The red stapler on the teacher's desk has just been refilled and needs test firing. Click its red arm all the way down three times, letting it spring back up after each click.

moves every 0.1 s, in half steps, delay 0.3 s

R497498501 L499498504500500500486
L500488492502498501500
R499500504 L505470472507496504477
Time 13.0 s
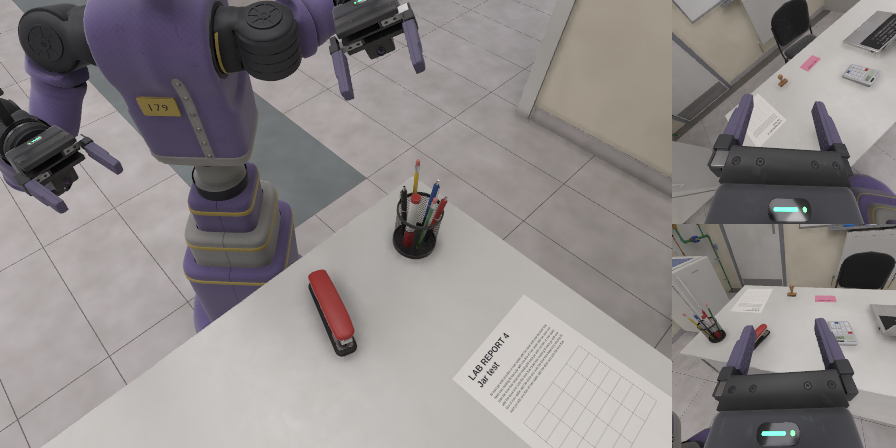C552 R425601342581507442443495418068e369645393 L511572351512529405409541501068e524584442

L502476448512494508500
L496500427513492511486
L489538427515490511500
L481574446517488512486
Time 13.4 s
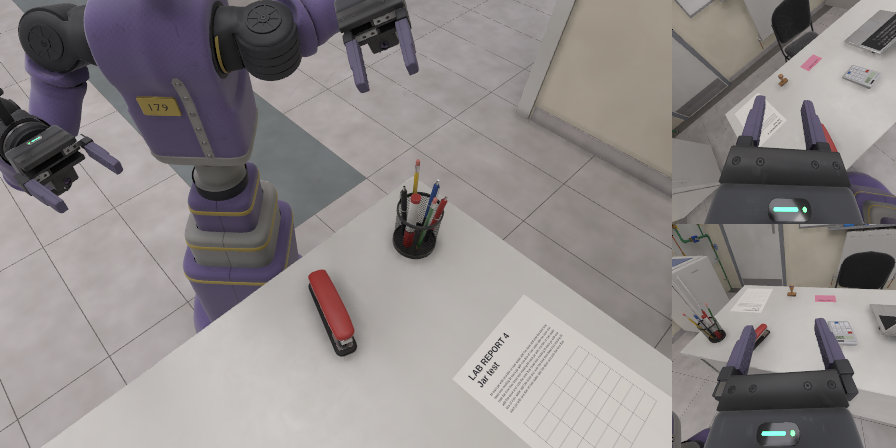C552 R425601343581507442443495418068e369645393 L512569346514533407408539501041e526580437

L477592466517488512500
L478600476519488514486
L480606483521488515500
L481608488521488515500
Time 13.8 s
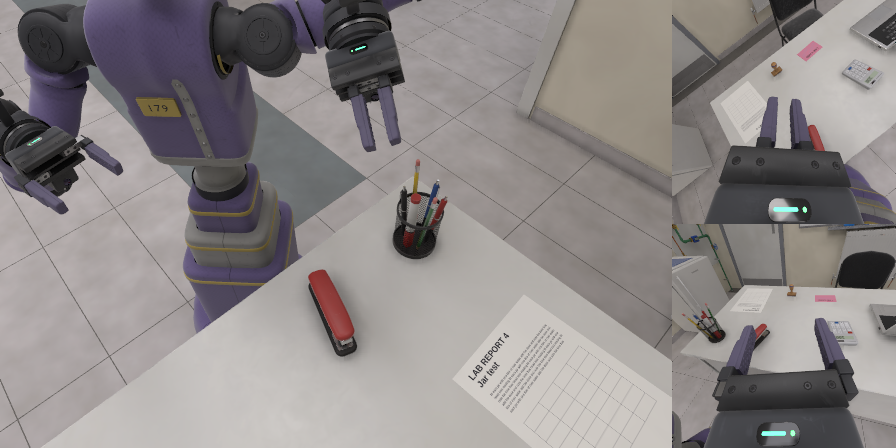C552 R425601342581507442443495418068e369645393 L509580332517547414405531497014e528573421

L482608492522486515500
L484608497523486514500
L485606500524486516500
L485606500526486517500
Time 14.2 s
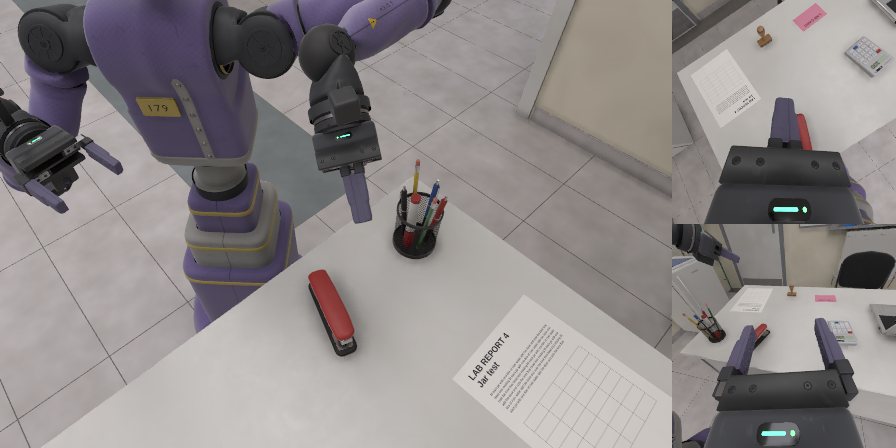C552 R425601343581507442443495418068e369645393 L505604327519562424402521492000e529575410

L487608502526486517500
L489606503526486519500
L490602505526486519500
L492594506524486516500
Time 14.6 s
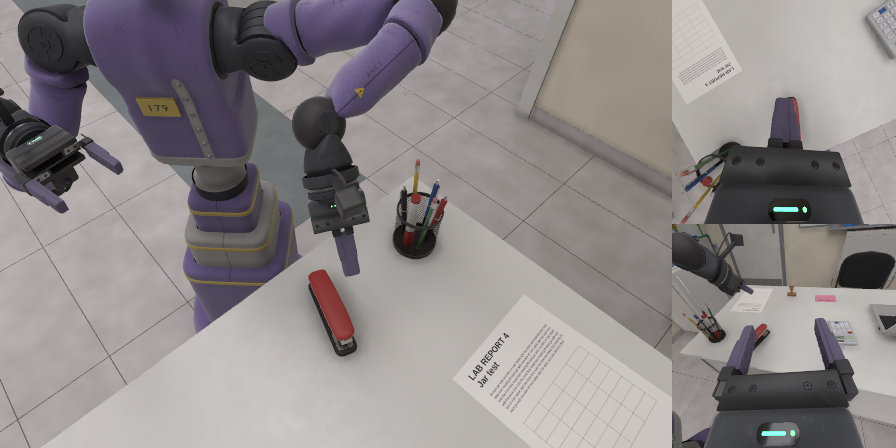C552 R425601343581507442443495418068e369645393 L502629326519577440402511484000e528575398

L494578506521488515500
L496558505515490511500
L496534505510494507500
L497512503
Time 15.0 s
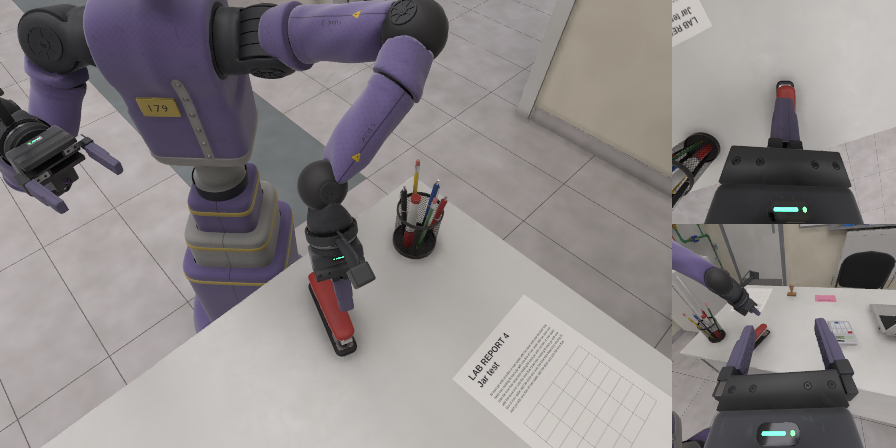C552 R425601342581507442443495418068e369645393 L501651326514589458404503474000e523577385

hold
hold
hold
hold
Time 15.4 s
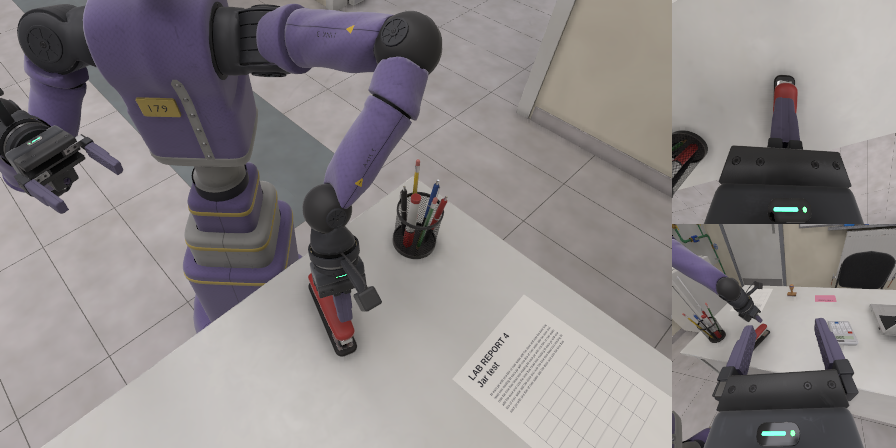C552 R425601343581507442443495418068e369645393 L500658327511593464405500470000e521579380

L499496504
L498494506
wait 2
L497500503
L492510506
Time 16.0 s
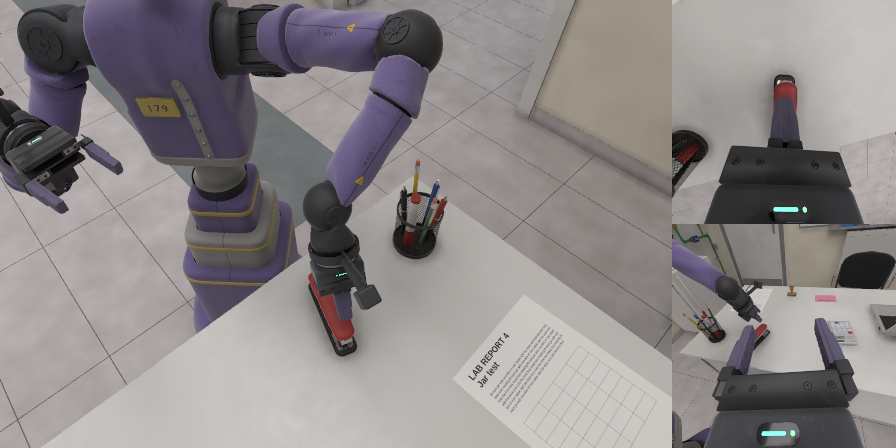C552 R425601343582507443443495418068e369645393 L500658327511592464405500470000e521579380

L487520508
L489524507
L497526503
L500526500
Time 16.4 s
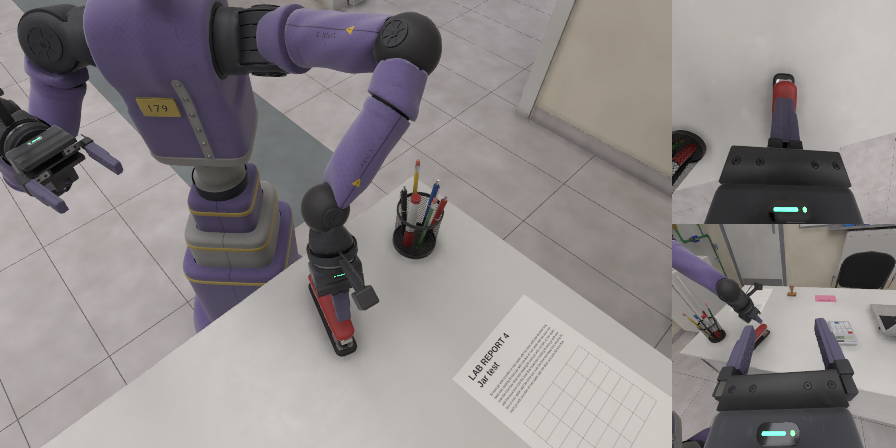C552 R425601343581507443443495418068e369645393 L499660327511592464405500470000e521579379

L501524498
L500520500
L499516502
hold
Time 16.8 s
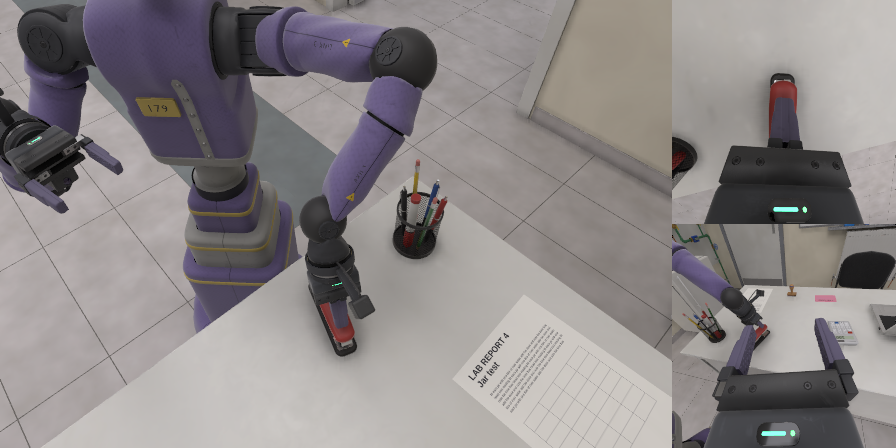C552 R425601343581507442443495418068e369645393 L499666327511592464405500470000e519582376

hold
L498498506
L498488506
L498474508e505490510
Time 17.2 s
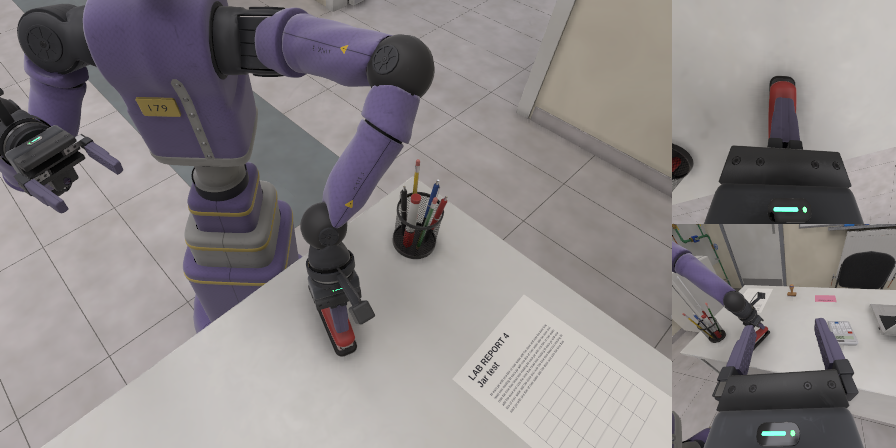C552 R425601343581507442443495418068e369645393 L499668327511592463404500470000e518584375

L497466510e508486515
L498472508e503488509
L499484504e499494502
L497504501
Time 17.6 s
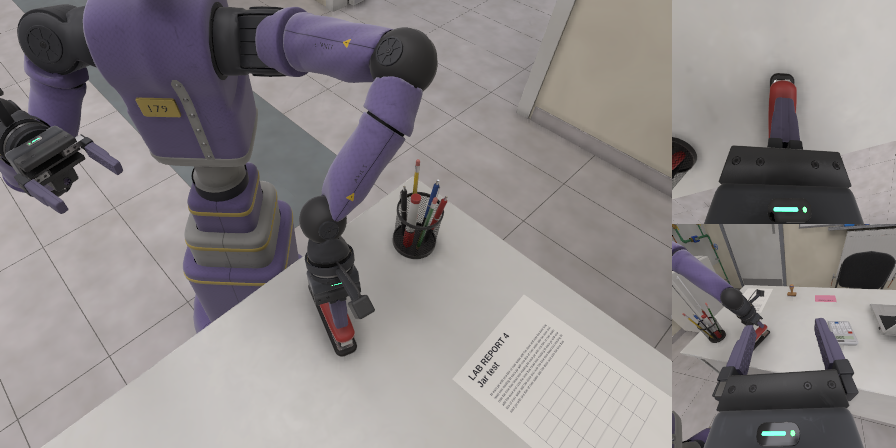C552 R425601343582507443443495418068e369645393 L499664327511592464404500470000e519583376

L498520499
L501526498
L503526499
L500520500
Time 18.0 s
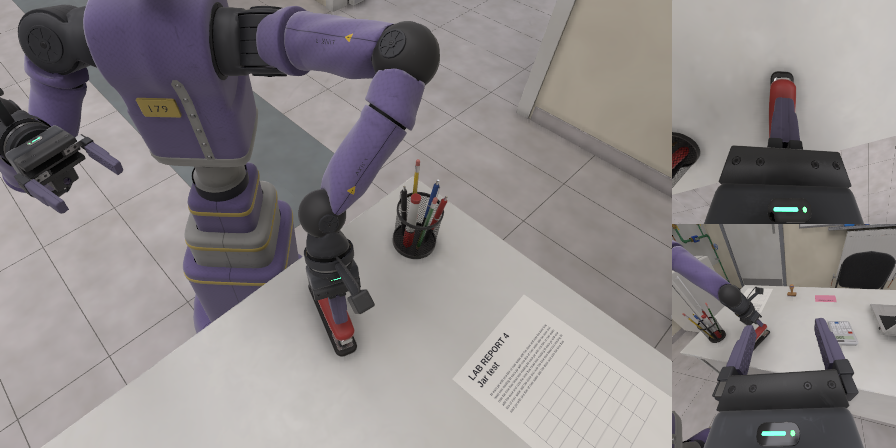C552 R425601343582507443443495418068e369645392 L498663328511593464405500470000e520581378

L499510504
L498498506
L498488506
L498474508
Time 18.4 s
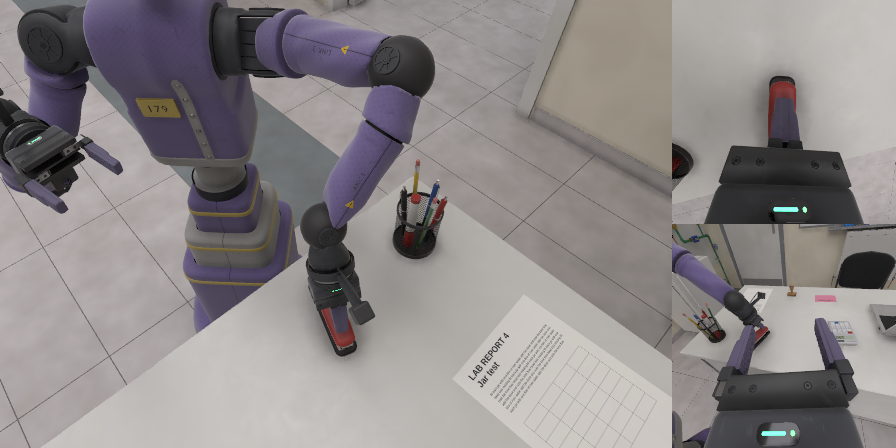C552 R425601343581507443443495418068e369645393 L499668327511592463405500470000e519584375

L497466510
L498472508
L499484504
L499504502
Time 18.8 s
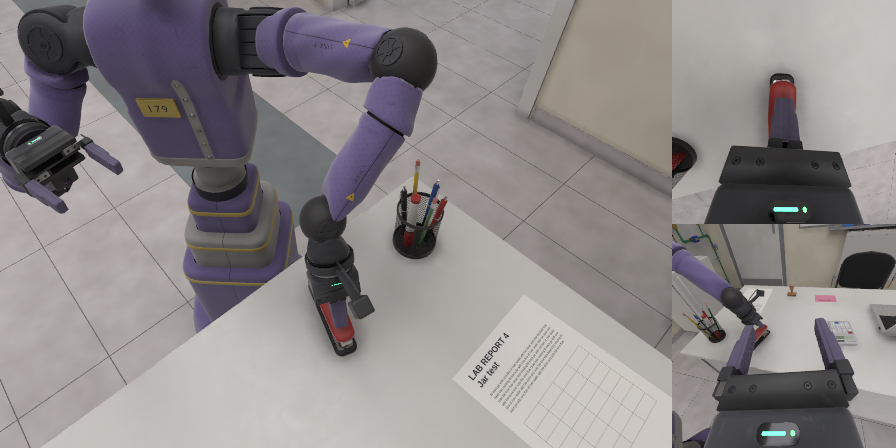C552 R425601343582507443443495418068e369645393 L499664327511592464405500470000e519583376

L500520500
L501526498
L501526498
L500520500
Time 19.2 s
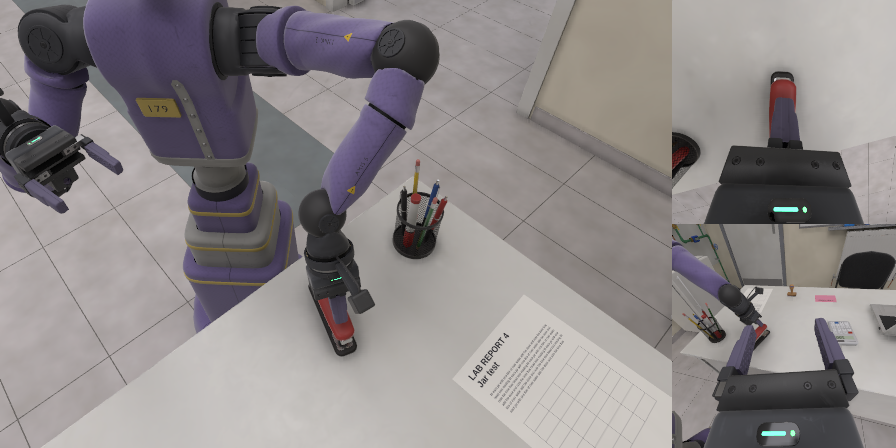C552 R425601343582507443443495418068e369645393 L499663328511593464404500470000e520581378

L499512502
L499506504
hold
hold
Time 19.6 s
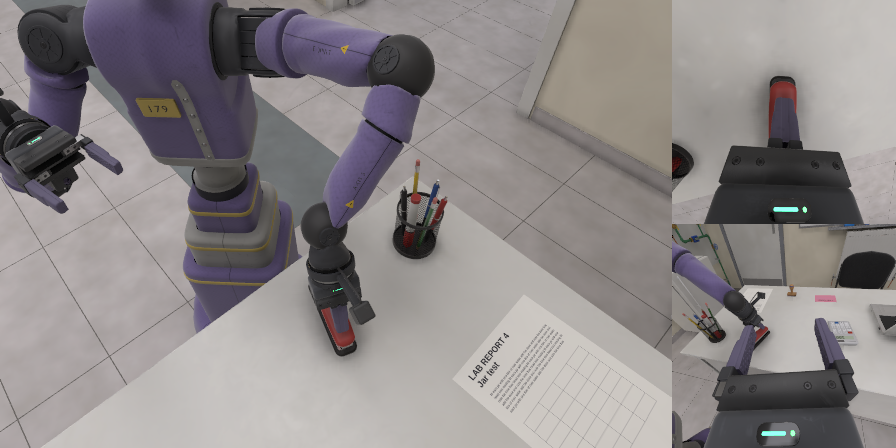C552 R425601343581507443443495418068e369645393 L499668327511592463405500470000e519584375

L498492506
L498478508500500500514
L497460510500500500507e508486515
L497444510500500500527
L496428511
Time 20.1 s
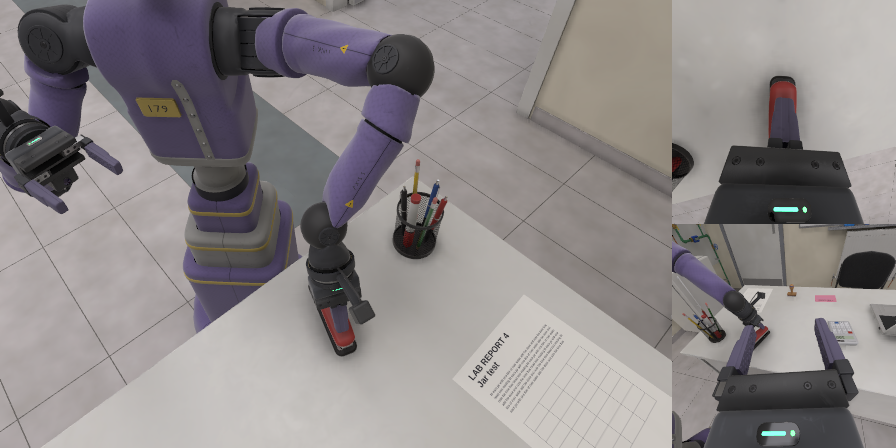C552 R425601342582507443443495418068e369645393 L499667327511592464404500470000e519583375

L493416515500500500540
L490414524500500500527
L490422532501500498530
L491436537
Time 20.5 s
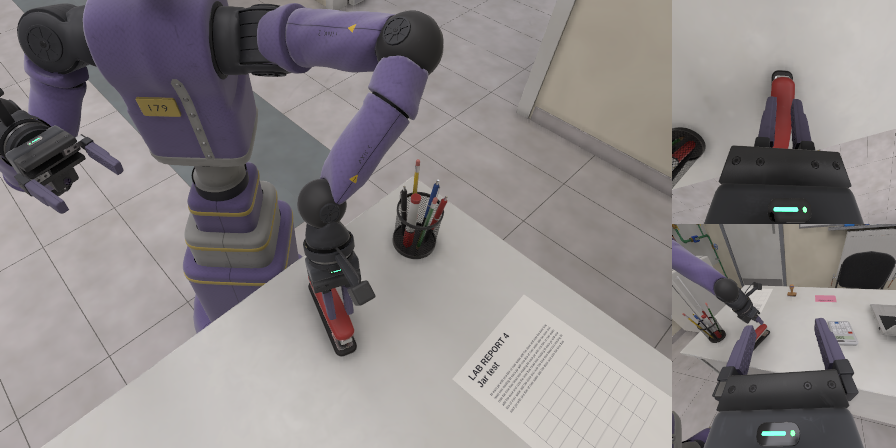C552 R425601343582507443443495418068e369645393 L498656328511592463404500471024e522578381

L490450539
L490466531
L493480521e505504510
hold
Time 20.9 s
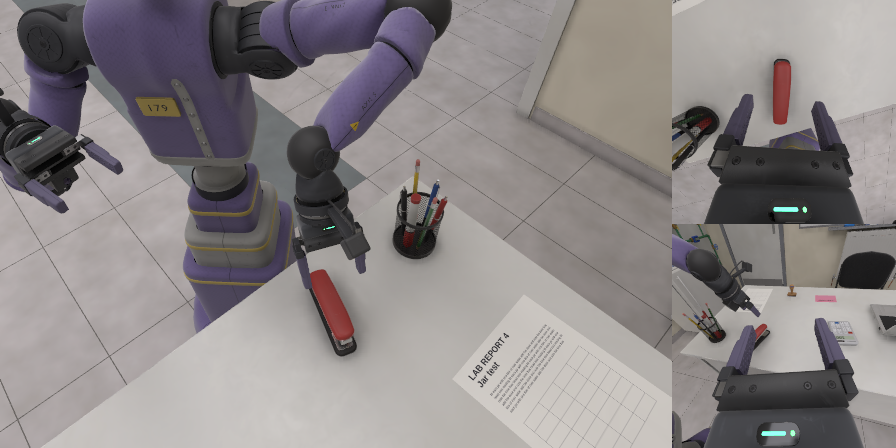C552 R425601343582507443443495418068e369645393 L496639334511592463404500471068e525573391

L498496506
hold
hold
hold
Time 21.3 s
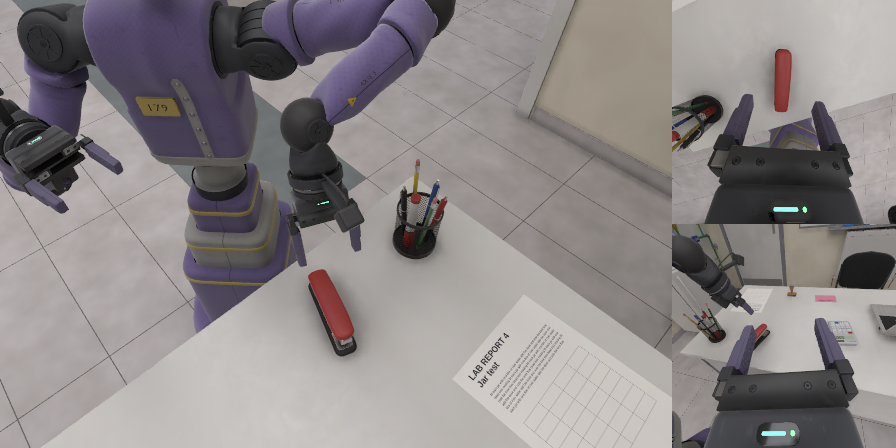C552 R425601343582507443443495418068e369645393 L495634339512592463404500471068e527574395

hold
hold
hold
hold
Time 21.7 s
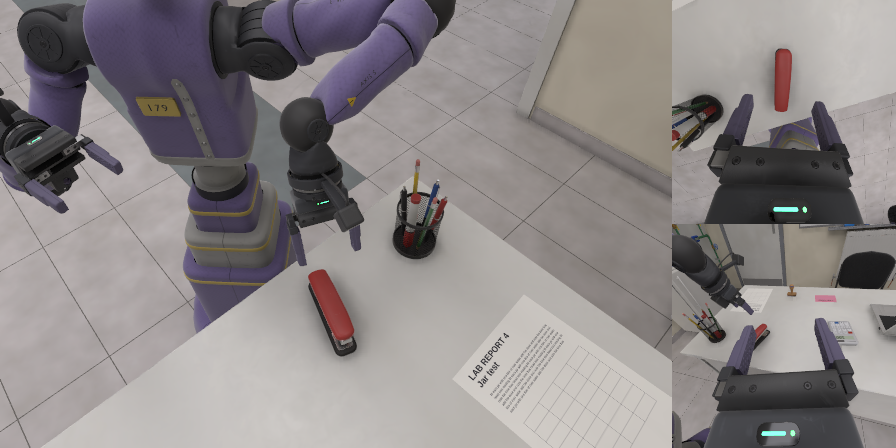C552 R425601343582507443443495418068e369645393 L495634339512592463404500471068e527574395

hold
hold
hold
hold
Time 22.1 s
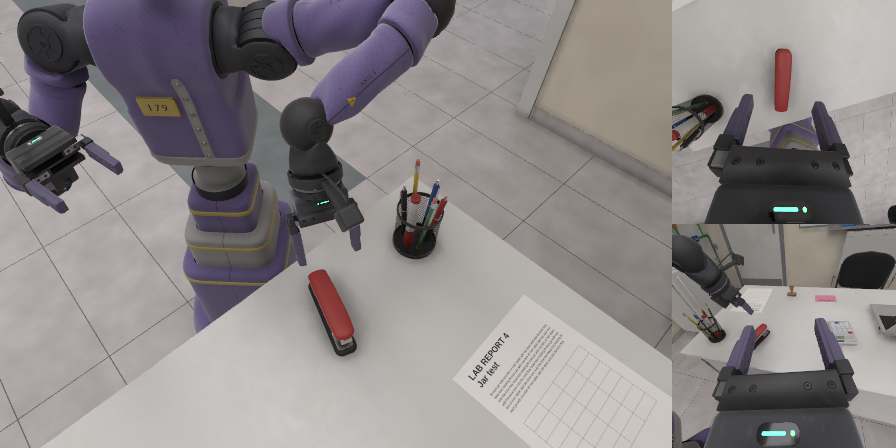C552 R425601343582507443443495418068e369645393 L495634339512592463404500471068e527574395

done
